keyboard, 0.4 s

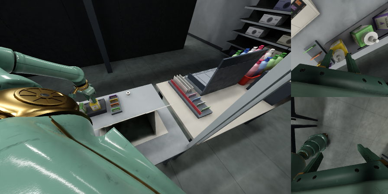R 549 197 -328, 0 100 0, 77 0 -63, 110. L -363 506 416, -1 100 1, -91 -1 42, 42. Base. Head 39 49. Camera 636, 0 75 66, 100 0 0

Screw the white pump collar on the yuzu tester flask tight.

L> q41
